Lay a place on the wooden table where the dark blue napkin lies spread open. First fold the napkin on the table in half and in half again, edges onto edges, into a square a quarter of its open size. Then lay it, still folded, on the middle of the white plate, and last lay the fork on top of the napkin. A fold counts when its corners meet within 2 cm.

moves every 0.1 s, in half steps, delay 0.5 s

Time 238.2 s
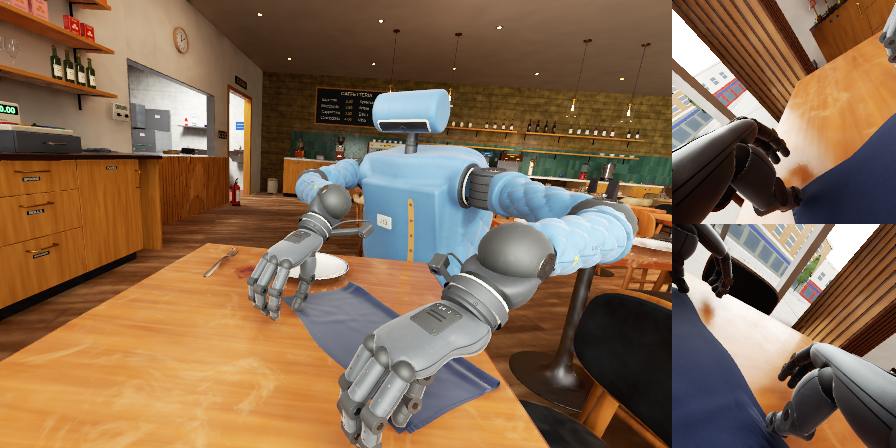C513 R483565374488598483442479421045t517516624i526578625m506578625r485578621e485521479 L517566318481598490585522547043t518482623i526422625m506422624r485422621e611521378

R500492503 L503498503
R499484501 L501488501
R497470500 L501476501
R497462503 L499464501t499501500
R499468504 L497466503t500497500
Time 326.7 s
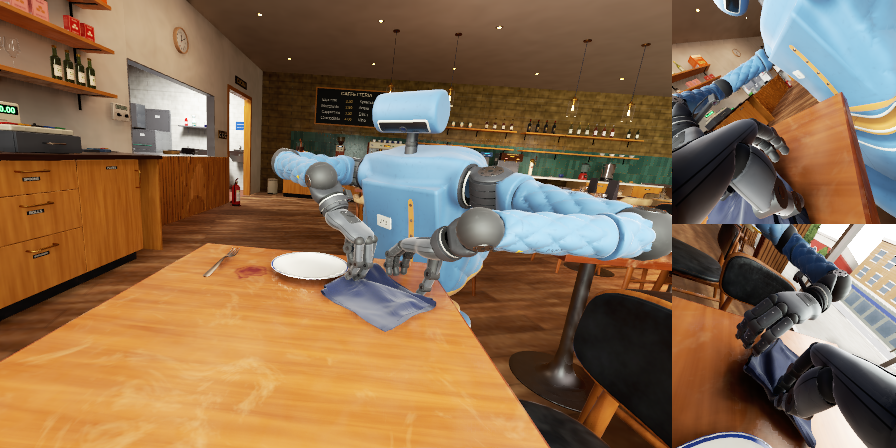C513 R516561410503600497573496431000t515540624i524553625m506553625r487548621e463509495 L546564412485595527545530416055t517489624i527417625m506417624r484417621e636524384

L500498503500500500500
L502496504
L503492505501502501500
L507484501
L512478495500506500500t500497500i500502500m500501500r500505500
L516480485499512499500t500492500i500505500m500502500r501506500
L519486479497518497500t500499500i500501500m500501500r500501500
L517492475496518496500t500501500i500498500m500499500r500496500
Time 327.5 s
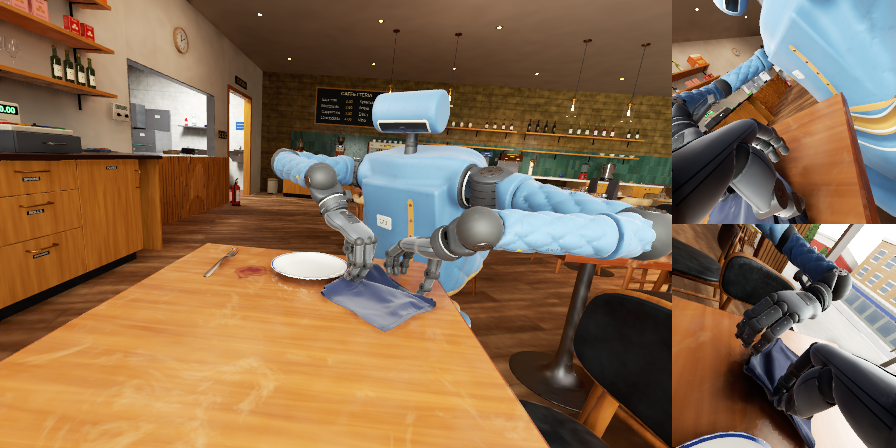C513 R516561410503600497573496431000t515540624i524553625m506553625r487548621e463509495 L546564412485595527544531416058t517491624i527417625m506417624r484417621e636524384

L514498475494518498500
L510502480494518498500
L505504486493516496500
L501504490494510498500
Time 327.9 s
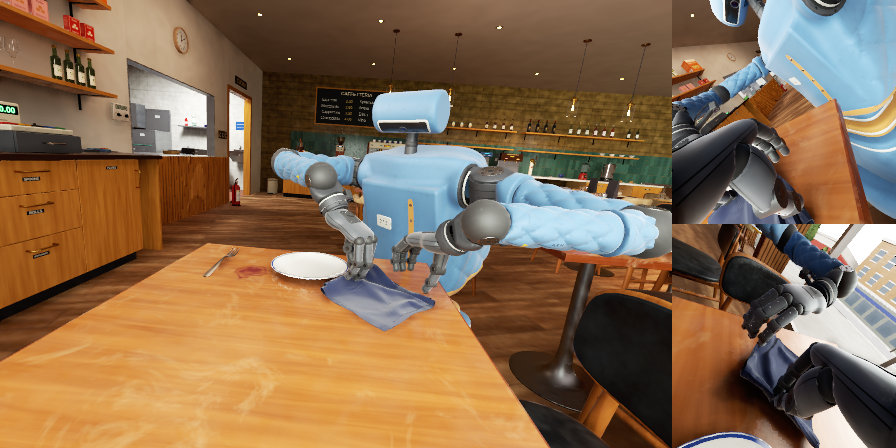C513 R516561410503600497573496431000t515540624i524553625m506553625r487548621e463509495 L549561409487595527539530413052t517487624i527420625m506418624r485422621e636523384

L501504493496506499500
hold
hold
hold
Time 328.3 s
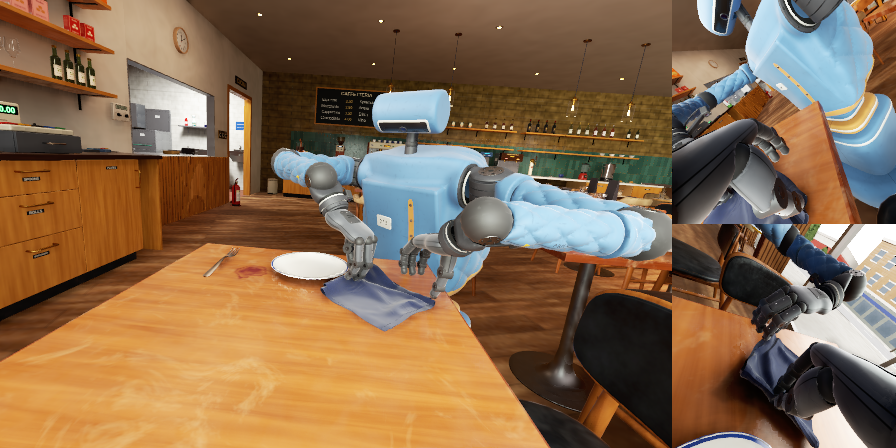C513 R516561410503600497573496431000t515540624i524553625m506553625r487548621e463509495 L552561404493597525527526407056t517490624i527417625m506417624r484417621e633523383

L498500506
L495504509
L495508509
L495510506
L498508506
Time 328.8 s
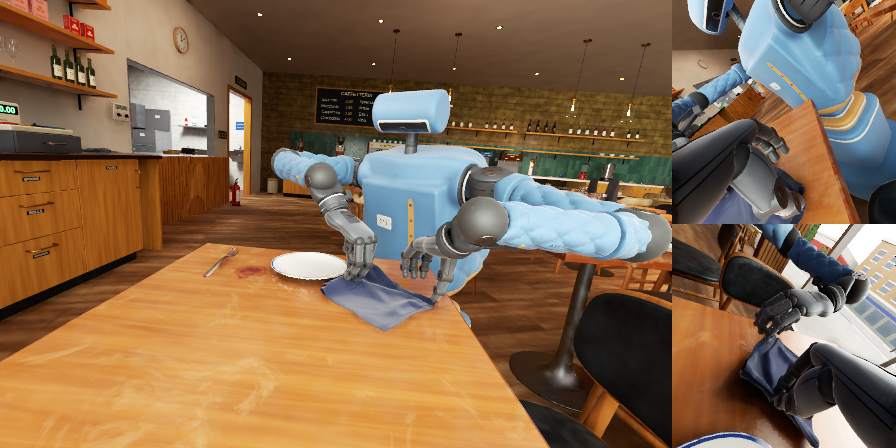C513 R516561410503600497573496431000t515540624i524553625m506553625r487548621e463509495 L552562402495597523523523406056t517490624i527417625m506417624r484417621e630524382

L500500503
hold
L500498503
hold
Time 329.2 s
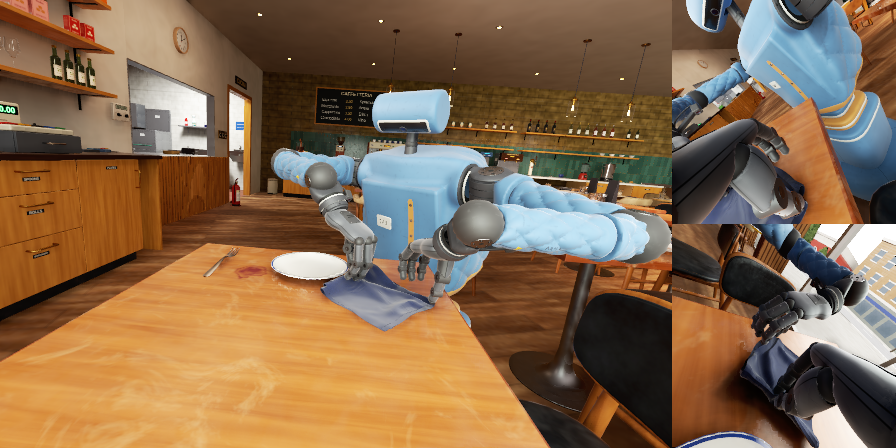C513 R516561410503600497573496431000t515540624i524553625m506553625r487548621e463509495 L551564403495597523523523406056t517490624i527417625m506417624r484417621e630525382

hold
hold
hold
L500500503t500500499
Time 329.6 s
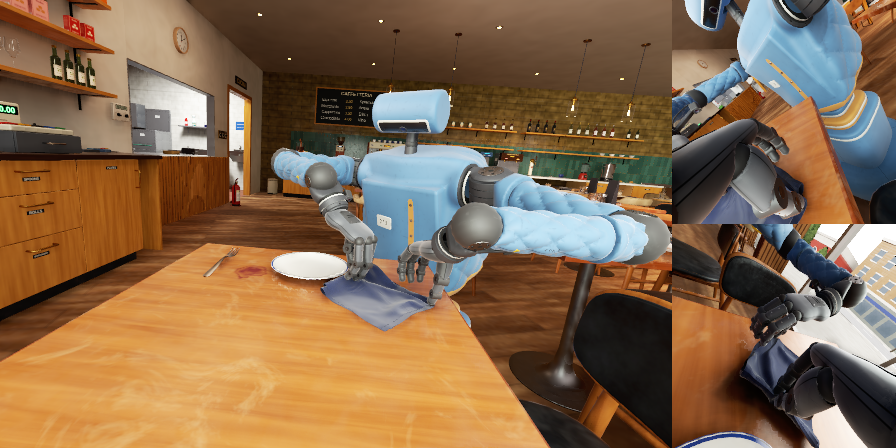C513 R516561410503600497573496431000t515540624i524553625m506553625r487548621e463509495 L551564403495597523523523406056t517490624i527417625m506417624r484417621e630525382

L500502503
L500502503
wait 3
L500500506t501500501
L502500507
L506500508
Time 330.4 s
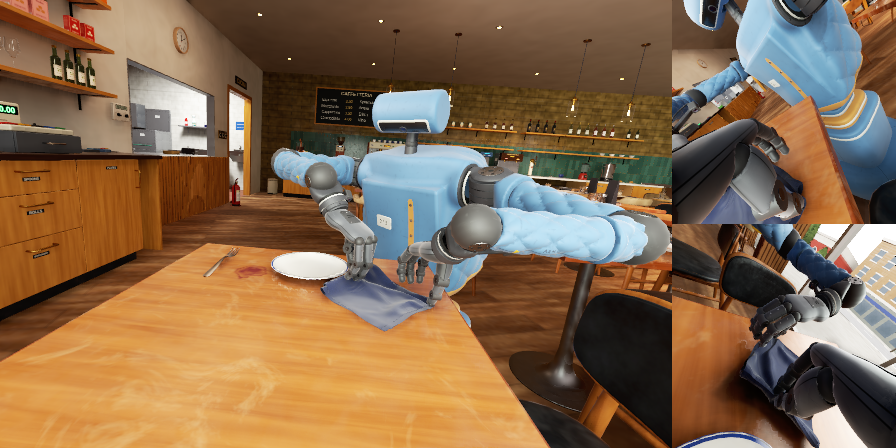C513 R516561410503600497573496431000t515540624i524553625m506553625r487548621e463509495 L551565403495597522523523405056t517489623i527417625m506417624r484417621e630525382

L508500509
L508500509
L508500509
L506500508
L505500507
hold
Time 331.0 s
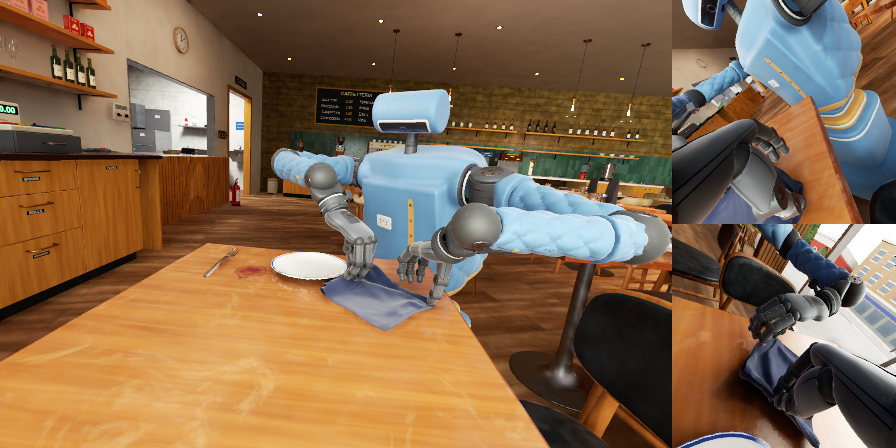C513 R516561410503600497573496431000t515540624i524553625m506553625r487548621e463509495 L551565404495597522523523405056t517490624i527417625m506417624r484417621e630525382

hold
hold
L503500503
L504500504
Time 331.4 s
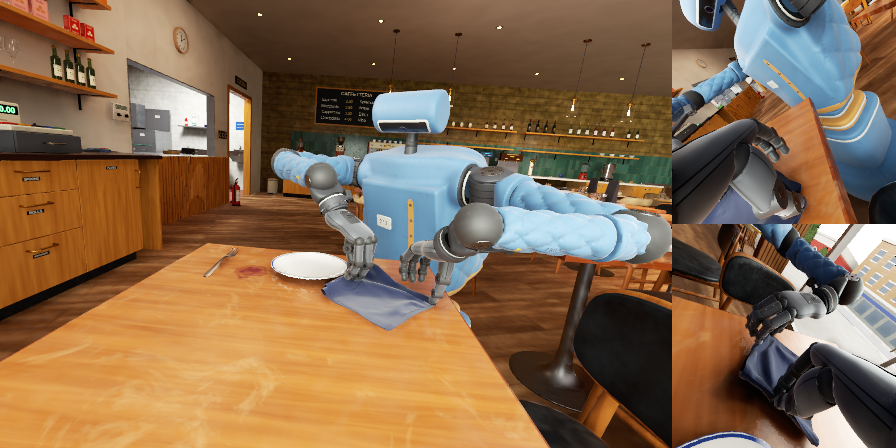C513 R516561410503600497573496431000t515540624i524553625m506553625r487548621e463509495 L553565405495597522523523405056t517489624i527417625m506417624r484417621e631525383

L507500507
L510500506
L509502505t501501500
L507502504
L506502505
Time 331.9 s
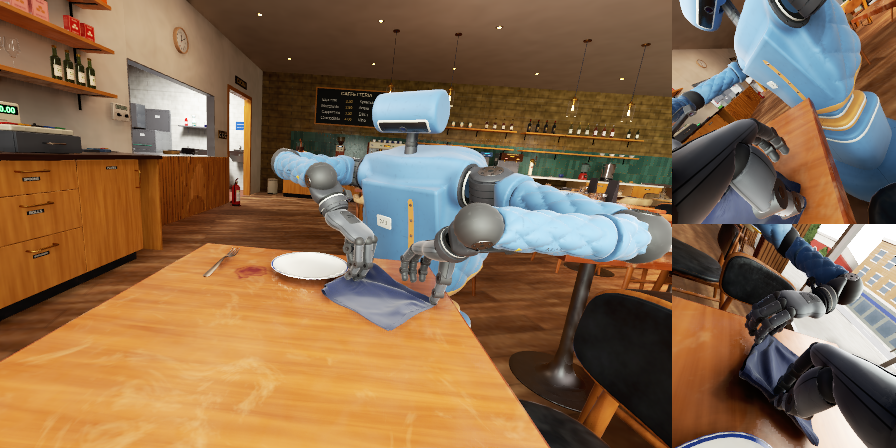C513 R516561410503600497573496431000t515540624i524553625m506553625r487548621e463509495 L553565406495597522523523405055t517489624i527417625m506417624r484417621e632525383

hold
hold
R500496503 L501500501
L500494503
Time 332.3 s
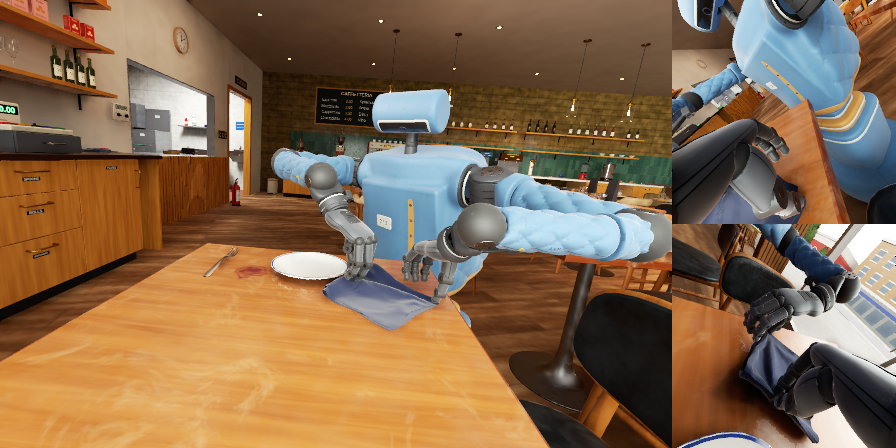C513 R516561410503600497573496431000t515540624i524553625m506553625r487548621e463509495 L554565406494597522523523405055t516489624i527417625m506417624r484417621e633524383

R499492504 L500486503t502502500
R499488504 L500470503t501501500
R499482507499500499500 L501460499500494500500t499500500
R496476507496500496500 L502456489499482499500
R492470509494500495500 L503456481497472497500
R485470516494498495500 L506458478496466496500
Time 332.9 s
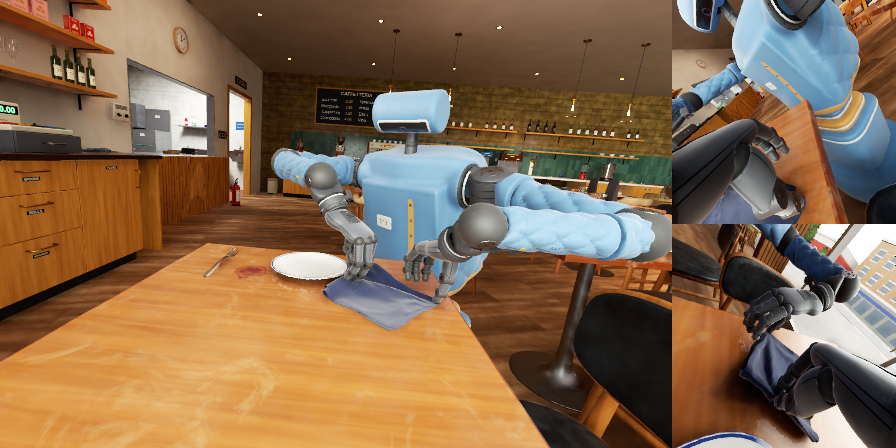C513 R516561410503600497573496431000t515540624i524553625m506553625r487548621e463509495 L555565406495597522523523405056t517489624i527417625m506417624r484417621e634524383

R479472524495496493500 L507462477496466496500
R471480530495494493500 L506466476497466497500
R464486535495494493500 L504470474497466497500
R459490541495494493500e469516544 L506474476497466497500
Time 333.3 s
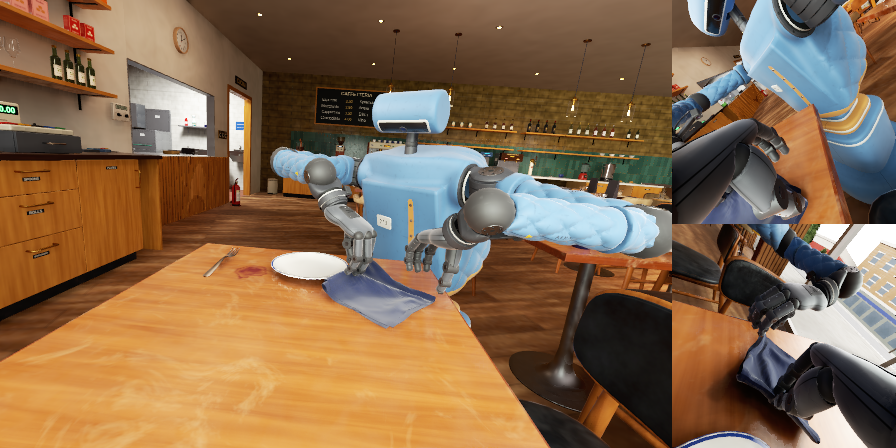C513 R516558411504600496573494432000t515540624i524553625m506553625r487548621e462508497 L555558405494597522529522407056t517490624i527417625m506417624r484417621e635522384

R456494541494496492500e468518549 L506476476497468497500
R456500541492498491500 L506478478497470497500
R454504540492500491500 L503482481496470496500
R454502542492500491500 L505482483496470496500
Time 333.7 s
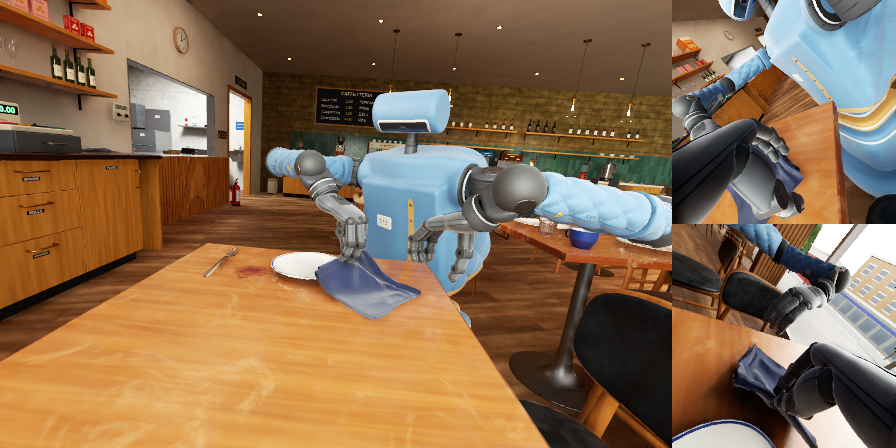C513 R511552415509599492574488434000t515540624i524553625m506553625r487548621e456509503 L556550399491598517552519417056t517490624i527417625m506417624r484417621e642518387

R454504542492500491500 L505482483497472497500
R454506542492500491500e482530554 L503482481497472497500
R454508540492500491500e486528552 L503482481497472497500
R458510538491500489500e490534547 L506482484497474497500
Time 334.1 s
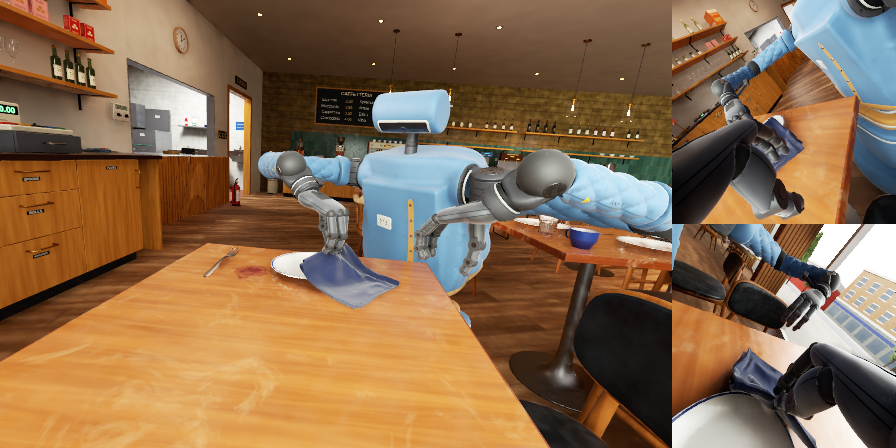C513 R502552423515598487575480437000t515540624i524553625m506553625r487548621e449513514 L557545393490599513572516432056t517490624i527417625m506417624r484417621e648515390

R460512536491500489500 L505484486497476497500
R464516532489500488500 L503484484499480499500
R468516530488498487500 L502484486499482499500
R470518527489498485500 L502484489499484499500
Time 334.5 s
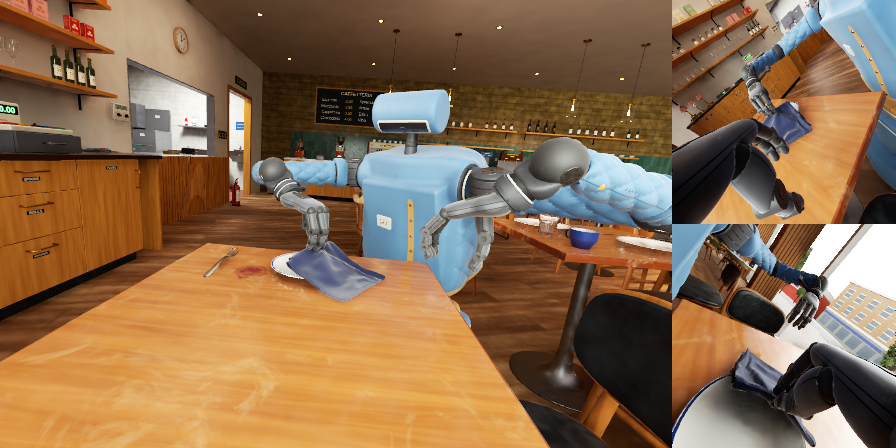C513 R492553431522596481573471438000t515540624i524553625m506553625r487548621e444520527 L558542389490599508585512449056t517490624i527417625m506417624r484417621e652513393

R472518526489500485500 L502486491499486499500
R479516521491500489500 L504488493499490499500
R488510513494500492500 L503492497499492499500
R495502506 L501494499
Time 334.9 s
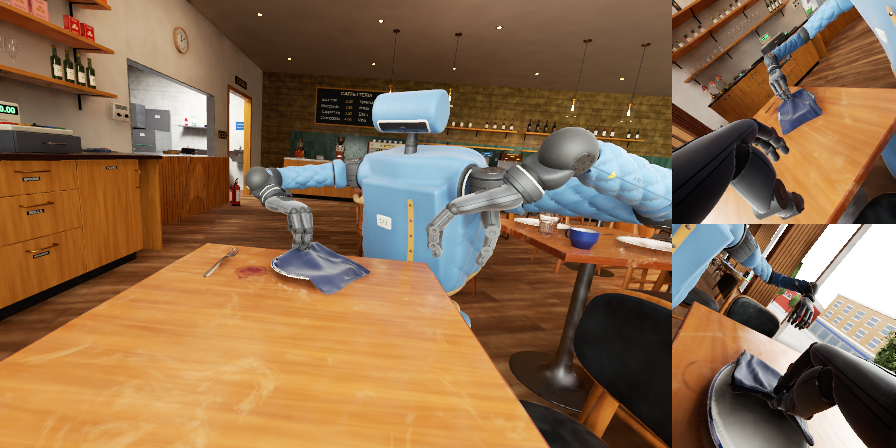C513 R483556438530592474570460441000t515540624i524553625m506553625r487548621e442527538 L559539385491599505593510465056t517490624i527417625m506417624r484417621e655511395

hold
R500498503
hold
hold
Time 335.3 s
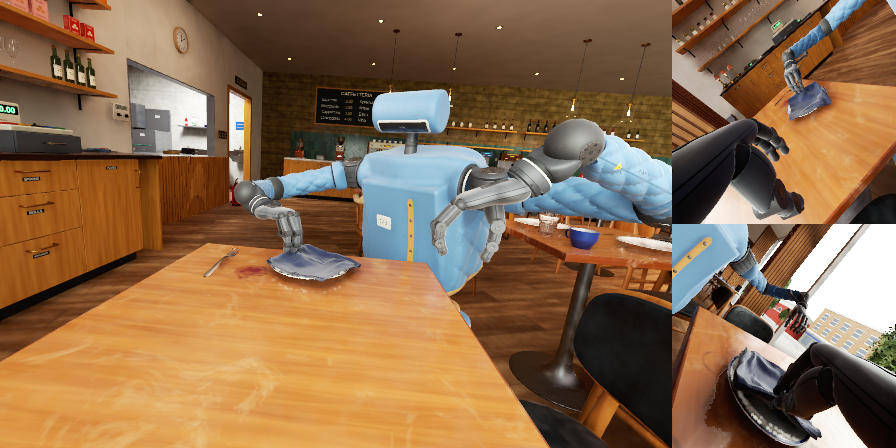C513 R477560444540585466565448445000t515540624i524553625m506553625r487548621e443537546 L559536382492600503597509476056t517490624i527417625m506417624r484417621e655511396

hold
hold
R504498501
hold
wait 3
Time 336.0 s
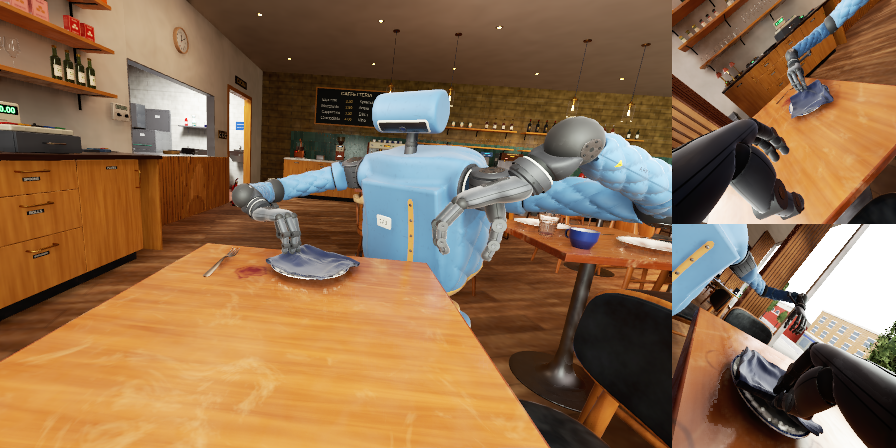C513 R477561444541585466565447445000t515540624i524553625m506553625r487548621e443537547 L559536381492600503597508477056t517490624i527417625m506417624r484417621e655511396

Li500499500m500501500
Lt500505500i501493501m500510497r501506499
Lt500514500i501486501m500528482r502526488
Lt500519499i502481499m500534464r503538469
Lt500517499i501487499m500527461r502534456
Lt500511498i501491498m500512472r501517460
Lm500504488
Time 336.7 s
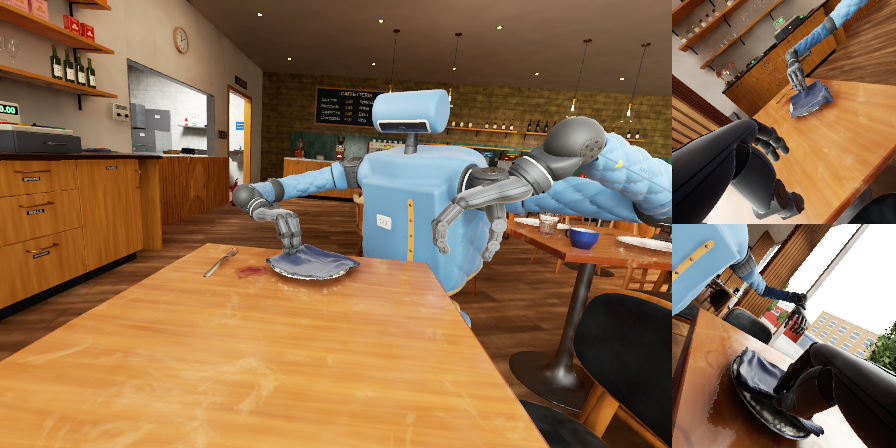C513 R477561444541585466565447445000t515540624i524553625m506553625r487548621e443537546 L559536381492600503597508477056t517490624i527417625m506417624r484417621e655511396

Lm500501494
Lm500500496r500500497
Rt505525489i499486494m500492496r500502501 Lt500495502i499506501r500500498
Rt503509495i500498497m500502498r499508501 Lt500489502i499511501m500500498
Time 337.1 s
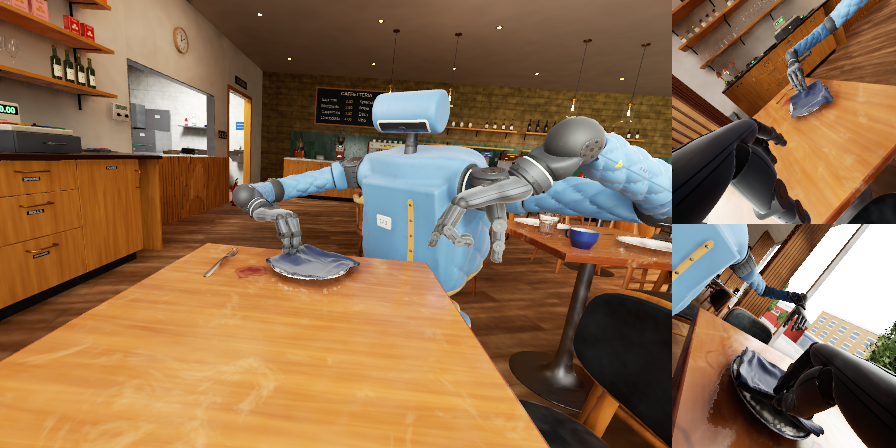C513 R477561444541585466565447445000t515540624i524553625m506553625r487548621e443537546 L559536381492600503597508477067t517509623i529397624m506454586r487458583e655511396

Rt502490499i501512499m500513499r498520502 Li499510500
Rt501483500i502516500m500512499r499516500 Lt500490501i499507499
Rt501480501i502517500m500514500r499509499 Lt500490496i499507493
Rt500489500i501509500m500507500r499507499 Lt500490492i499511487
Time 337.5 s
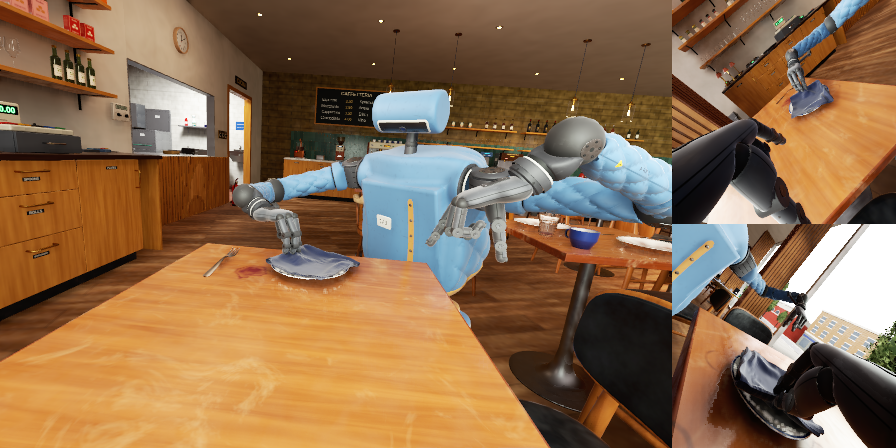C513 R477561444541585466565447445000t515540624i524553625m506553625r487548621e443537546 L559536381492600503597508477070t516513622i529396624m506456576r487460568e655511396

Rt500497500i500502500 Lt500490487i499511485
Rt500498500 Lt500489487i499510490
Rt500498501r500501500 Lt500489491i499510496
Lt500489496i499510499
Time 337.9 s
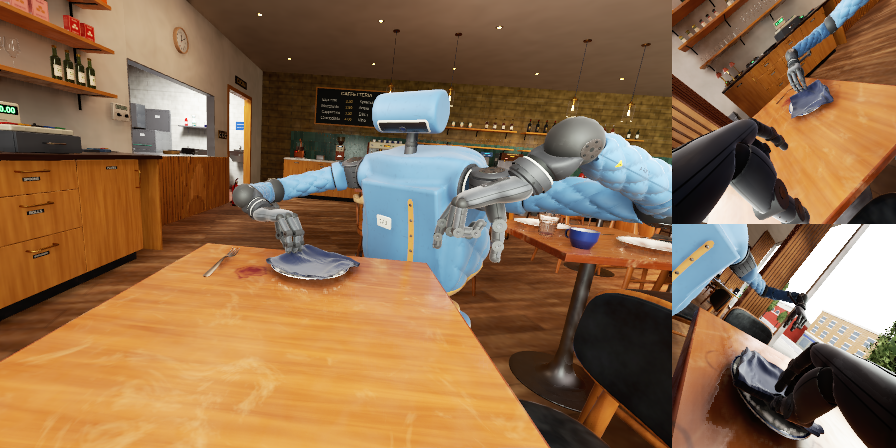C513 R477561444541585466565447445019t517530623i525565625m506565624r486565622e443537546 L559536381492600503597508477051t517500624i528409625m506456575r487460567e655511396

Rt500497501 Li499506499
Lt501497499i500504499
Li500502500
Lt500499500
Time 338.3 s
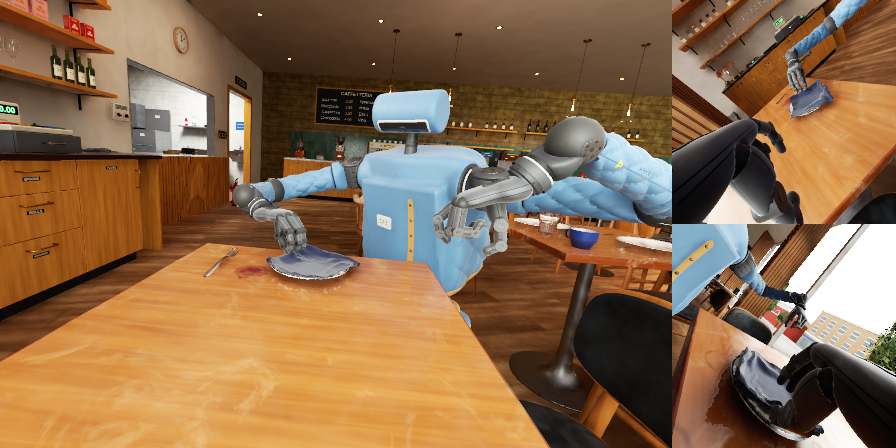C513 R477561444541585466565447445029t517525623i526570625m506570624r485570621e443537546 L559536381492600503597508477029t517485610i527424610m506456575r487460567e655511396

Rt500496500 Lt500497500
Lt500499500i500501500
Lt500498499i500504499m500500499r500500499
Lt500499500i500501500m500500501r500499500
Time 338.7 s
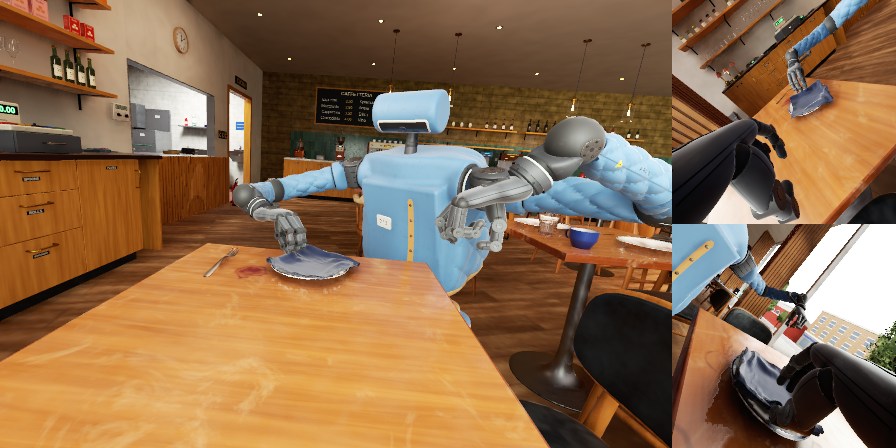C513 R477560444541585466565447445029t517525624i526570625m506570624r485570621e443537546 L559536381492600503597508477016t517477608i526432609m506456575r487460567e655511396

Rt500495501 Lt500498500i500502499m500500499r500499500
Li500498500m500500501r500500501
R500496503 L492498506
R499494504500500503500 L475500513
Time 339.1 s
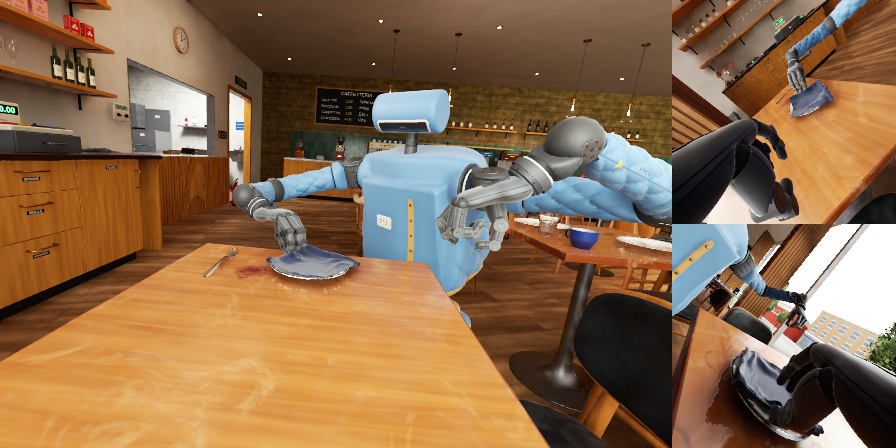C513 R477560444541585466565447445029t517525623i526570625m506570624r485570621e443537546 L559536381492600503597508477014t517475608i526434609m506456575r487460567e655511396

R497488503502500504500t499496501 L452502524499498499500
R496480504502500504500e496478496 L426502536499496499500
R498474506504500504500t499499500e494476495 L409504542499494499500
R498474506504500504500t500502499e494478495 L404504545499494499500e406518452
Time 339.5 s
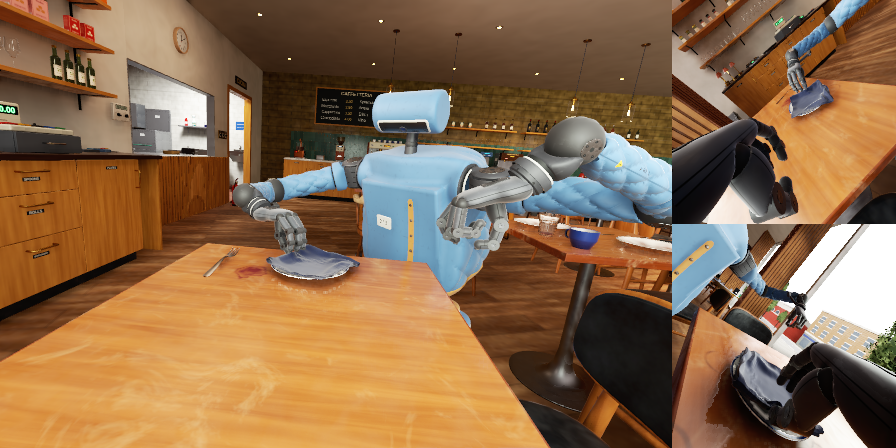C513 R477560444541585466565447445029t517524623i526570625m506570624r485570621e443537546 L559536381492600503597508477011t518474607i526435608m506456575r487459567e655511396

R499476504503500505500t501503499e495482493 L404506545500494500500
R498474506503500505500 L404504545500496500500
R496474507505500507500 L404504545499496499500
R495476509505500507500t500501500 L402506544499494499500
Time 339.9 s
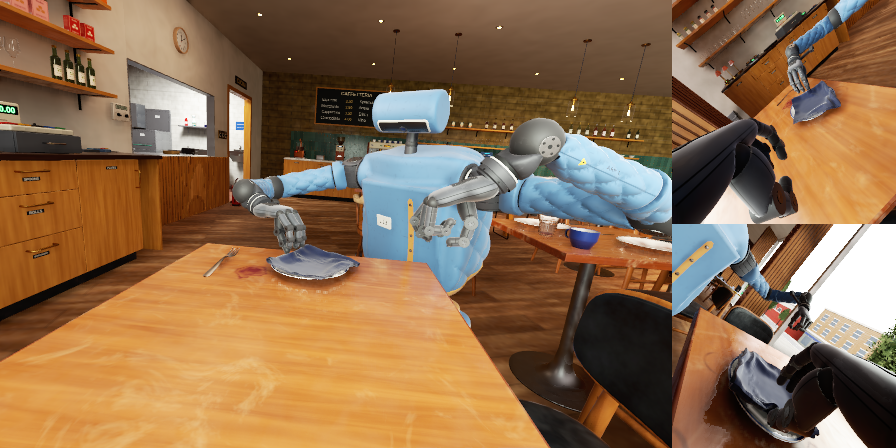C513 R476558444538586467566450444034t516520624i526570625m506570624r485570621e442535546 L546537387493600502598507479012t518473607i526434609m506456575r487460567e647514390

R495478512504500504500 L405506544500494500500
R492478515504502504500 L406506543500494500500e394500497
R489474525506510505500 L408506541497496500500
R484470536509522505500 L410506541497496500500
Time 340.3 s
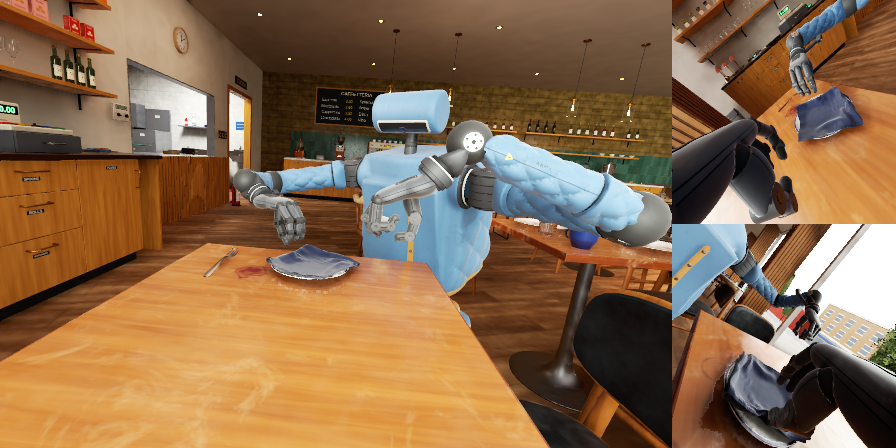C513 R475552445534589471568455443031t517523623i526570625m506570624r485570621e441529546 L522539397495600502598505483012t518473607i526434609m506456575r487460567e620518379

R476470548512532505500 L413508541499494499500
R471470554513534503500 L415508539
R470470559513534503500e506462569 L416508538500496500500
R470472559513534503500e510464565 L416508538500494500500
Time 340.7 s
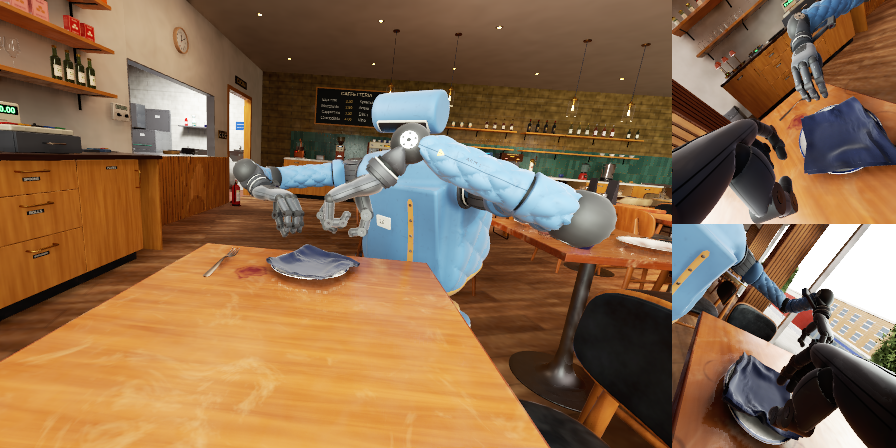C513 R473548449530592474568460439030t517523623i526570625m506570624r485570621e440524549 L501541406496600501599504487012t518473607i526434609m506456575r487460567e596518378

R471472557513534503500e514468560 L416508538
R471472557513532503500 L416508538499496501500
R470472559514532505500 L414508536499494501500
R470472559514534505500 L414510536499494499500
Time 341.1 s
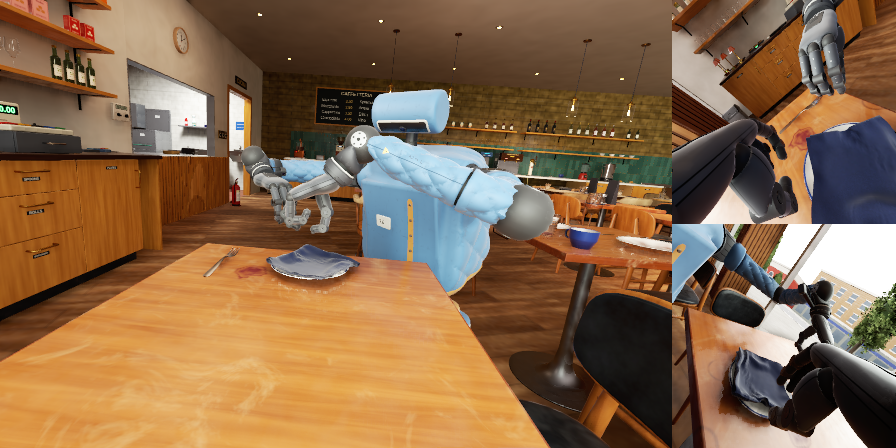C513 R467543458522595476554468422030t517523623i526570625m506570624r485570621e440519560 L484543414497600501599503490012t518473607i526434609m506456575r487460567e580518381

R471472557512534505500 L414510536e423490563
R471472557512532505500 L416508535500496500500
R471474554514532505500 L420510533500494500500
R473474551514534505500 L427516531e439488577
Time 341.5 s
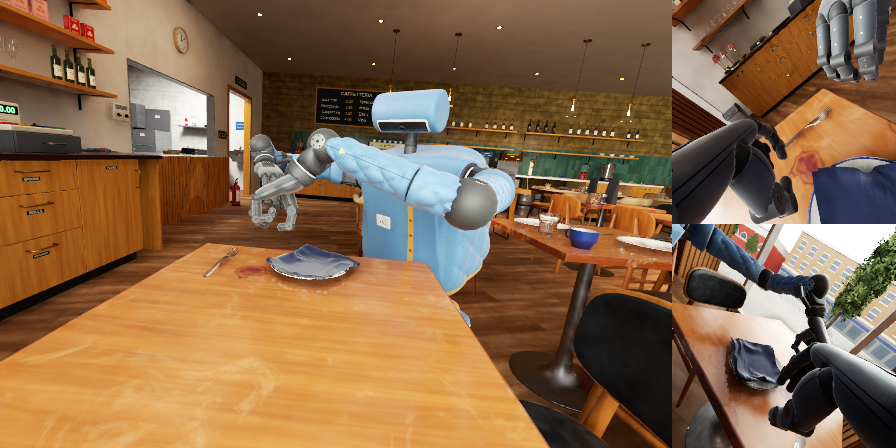C513 R460537471513597481533477408030t517523623i526570625m506570624r485570621e443511575 L465545423498600500600502494012t518473607i526434609m506456575r487460567e562517389

R476476548513530503500 L443528525499496501500e456486565
R479476545510524504500 L464538514e472496544
R480480538509520502500 L483546504e486512522
R483482531509518502500 L496552499e495526509
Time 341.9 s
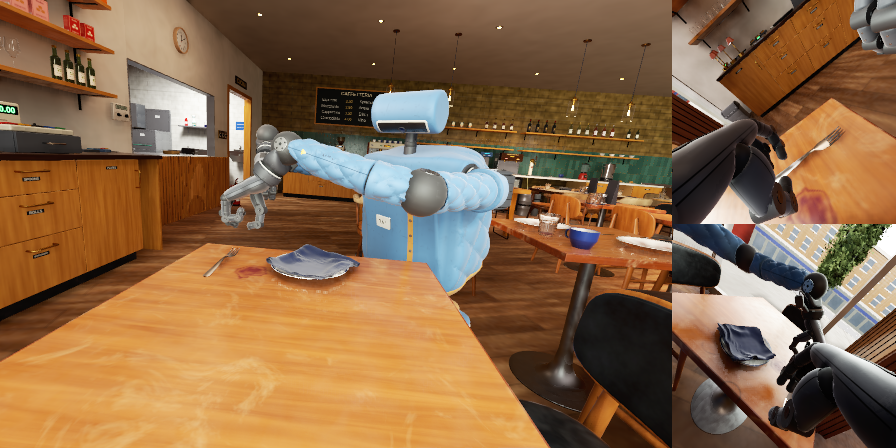C513 R453532484506599488509487401030t517523623i526570625m506570624r485570621e448508587 L446548431500600500600500498012t518473607i526434609m506456575r487460567e544515403

R487484523506514502500 L501546499
R493488517503510503500 L504532498
R496494510503506503500 L504516498
R502496504 L504504498
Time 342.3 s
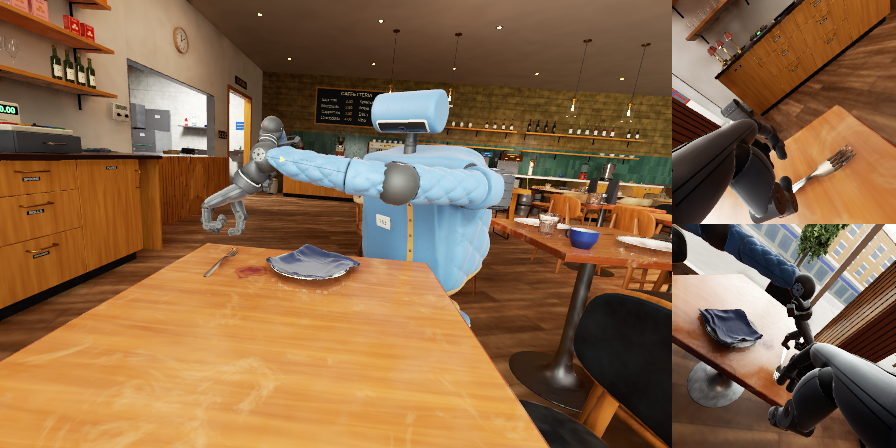C513 R447528495502600495487495401030t517523623i526570625m506570624r485570621e451507593 L434555436501600499600499500012t518473607i526434609m506456575r487460567e534512417

hold
L504498501
hold
hold
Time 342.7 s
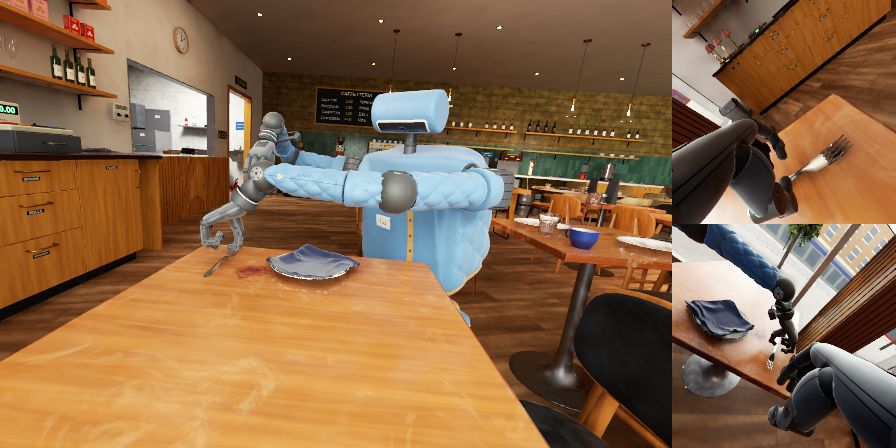C513 R443525500500600499478499403030t517523623i526570625m506570624r485570621e453506595 L434564436500600500600500500012t518473607i526434609m506456575r487460567e534517418

hold
R504496498 L507496498
hold
R504496498
L503496500
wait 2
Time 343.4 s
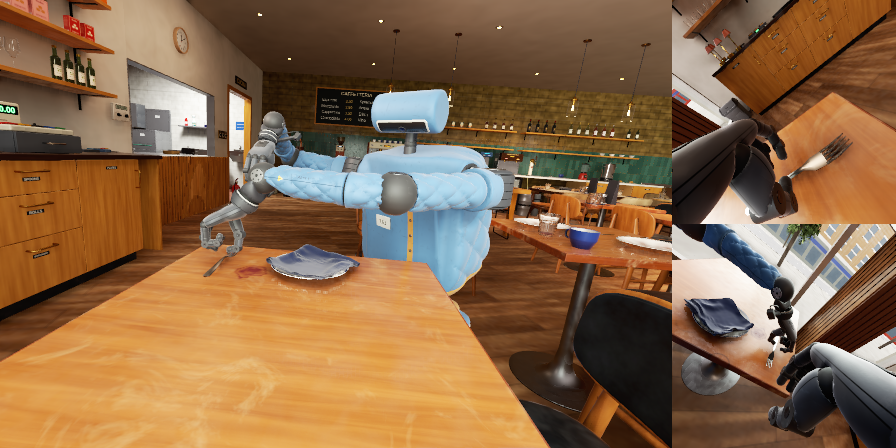C513 R443525500500600500477500403030t517523623i526570625m506570624r485570621e453506595 L434565436500600500600500500012t518473607i526434609m506456575r487460567e534518417

L504504504500504500500
L506512505500506500500
L506520505500504500500
L504522501
L504518501
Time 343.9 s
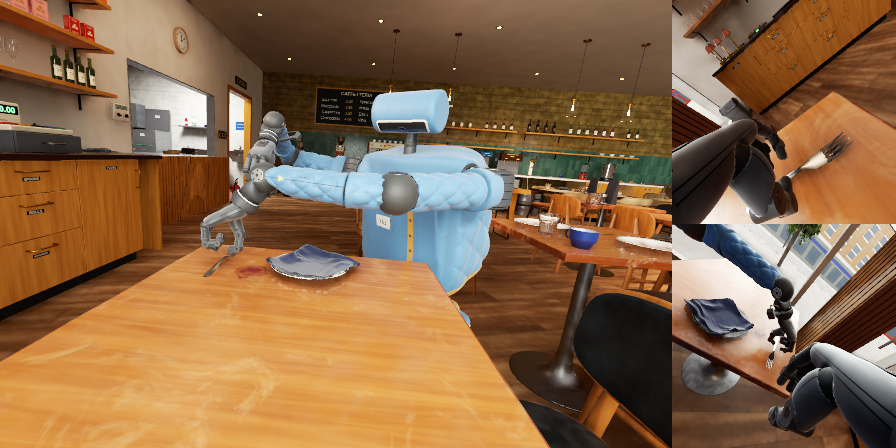C513 R444525500500600500477500403030t517523623i526570625m506570624r485570621e453506595 L434565435500600500600500500012t518473607i526434609m506456575r487460567e534518417

L504512501
L503506500
L503500500
hold
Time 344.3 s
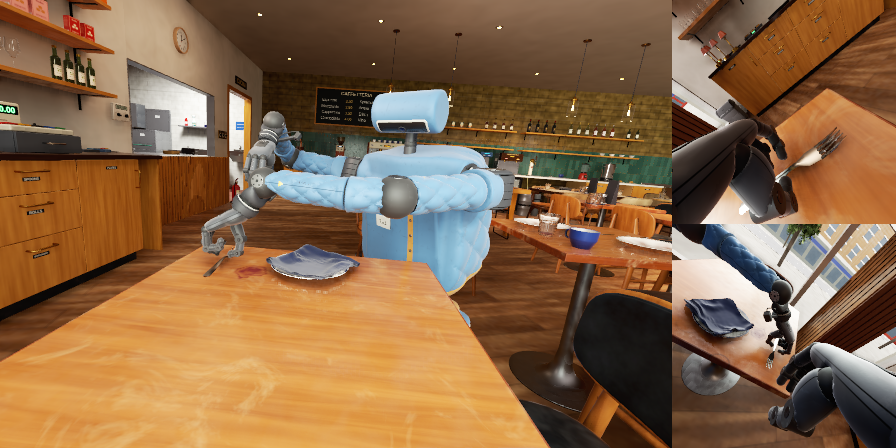C513 R444525500500600500477500403030t517523623i526570625m506570624r485570621e453506595 L434568436500600500600500497012t518473607i526434609m506456575r487460567e535519417

hold
hold
L503498500
L503500500
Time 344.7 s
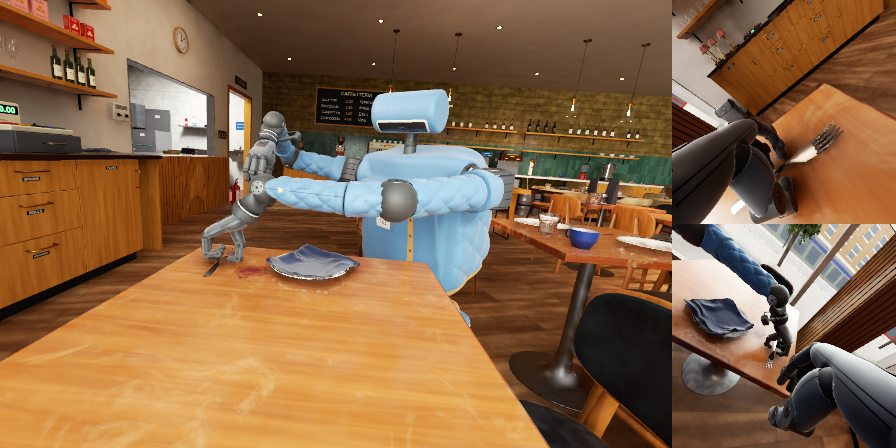C513 R444525500500600500477500403030t517523623i526570625m506570624r485570621e453506595 L434571436500600500600500497012t518473607i526434609m506456575r487460567e535521417

L504502501
L504502501
hold
Li500500501
Lt500501501
hold
Lt500498501i500502501
Lt500495500i500505500
hold
Li500505500
L506500500t500502500i500501500m500500499
Lt501499499i500503499m500500498r500500498
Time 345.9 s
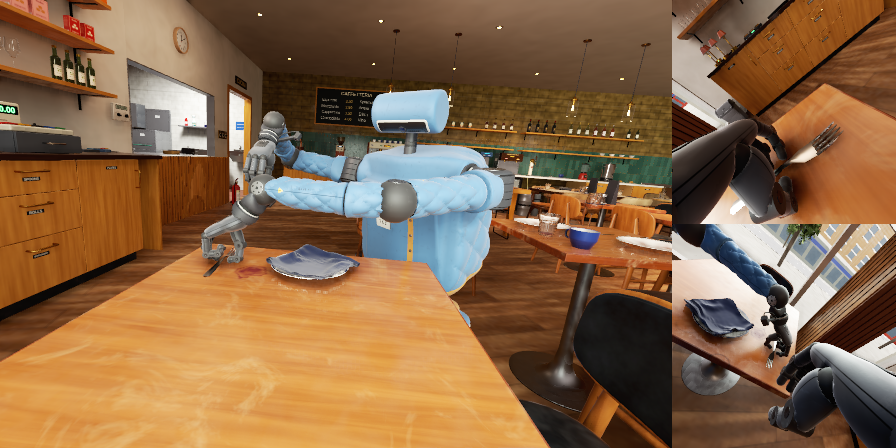C513 R444525500500600500477500403030t517523623i526570625m506570624r485570621e453506595 L434572436500600500600500497011t517473607i526434609m506456575r487460567e535522417

Lt501497498i500504497m500500497r500500497
Lt501495498i500504498m500500497
Lt501494498i500505498m500500497r500500497
Lm500500497r500500497
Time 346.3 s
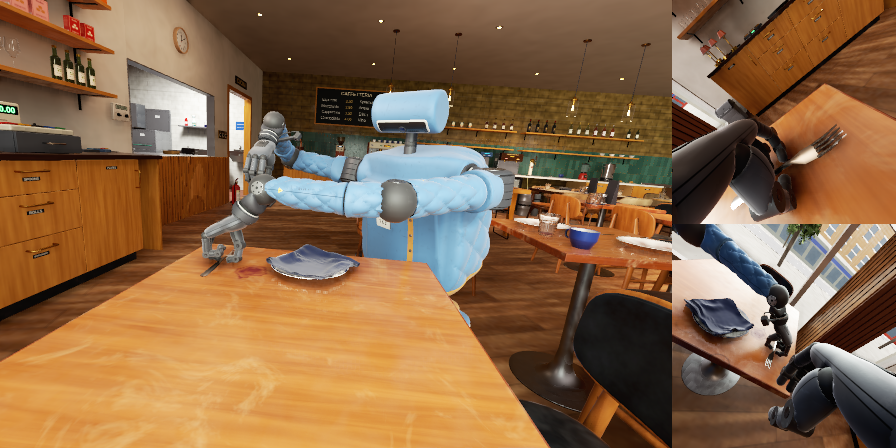C513 R444525500500600500477500403030t517523623i526570625m506570624r485570621e453506595 L434571436500600500600500497007t517470608i525438609m506456575r487460567e534522417

Lm500500497r500500497
Li500506498m500500497r500500497
hold
L503496500m500500497r500500497
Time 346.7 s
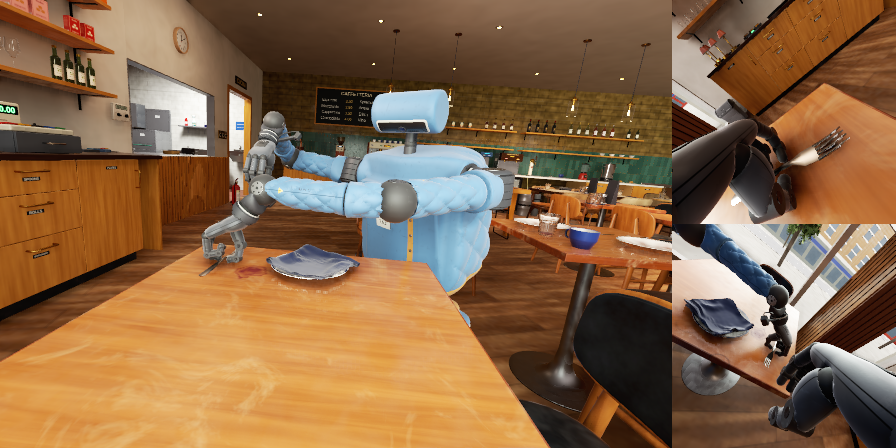C513 R444525500500600500477500403030t517523623i526570625m506570624r485570621e453506595 L434572436500600500600500497007t517470607i525439608m506456572r487460564e535522417

L503494500
L504490501
L504482501m500500497r500499498
L506472500
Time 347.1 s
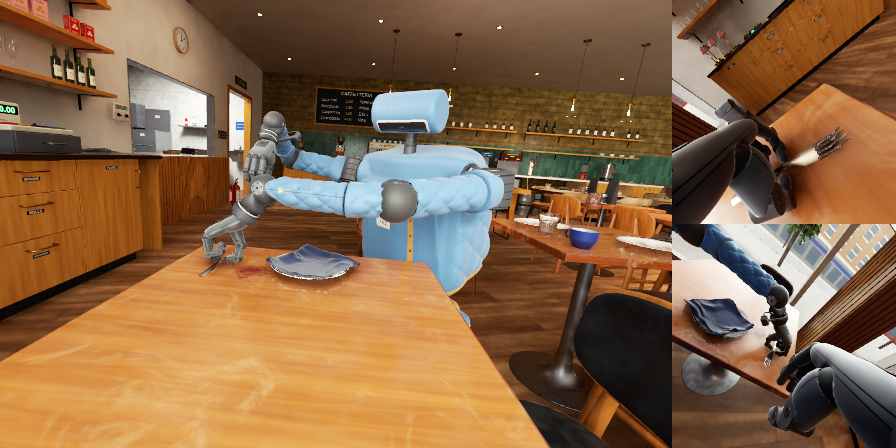C513 R444525500500600500477500403030t517523623i526570625m506570624r485570621e453506595 L434572436500600500600500497006t517470607i525439608m506456568r487460561e535522417

L511458499
L517444499m500499499r500498499
L531426498500498500500
L549414496501496501500
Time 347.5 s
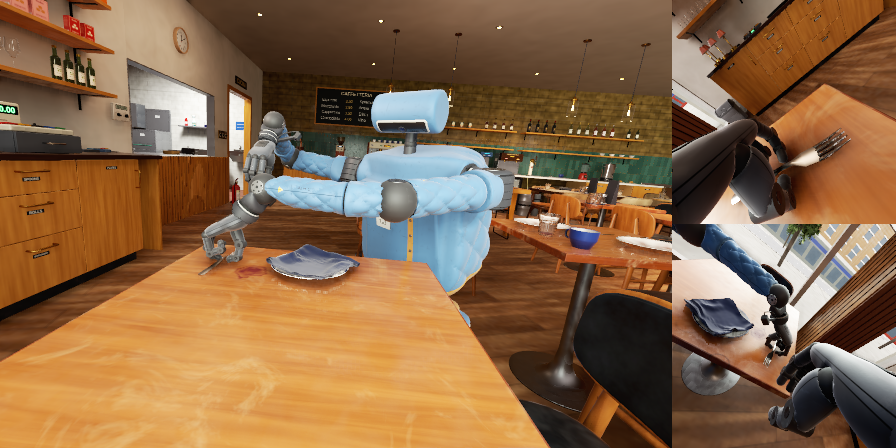C513 R444525500500600500477500403030t517523623i526570625m506570624r485570621e453506595 L434570436500600500600500497006t517470607i525439609m506456565r487459558e535521417

L575432494501492501500e545464441
L596464491501488499500e560474433
L607486491501486499500
L611494492501486499500
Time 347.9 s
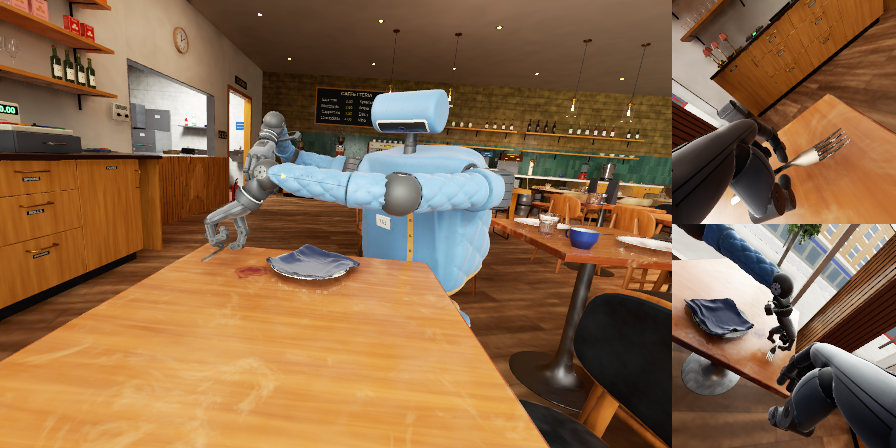C513 R444525500500600500477500403030t517523623i526570625m506570624r485570621e453506595 L437561436500600499600500497007t517470607i525439609m506455563r486458556e536518415

L611498492500486497500
L609500492500488497500
L609506492501486499500
L603514492501486499500e567504463
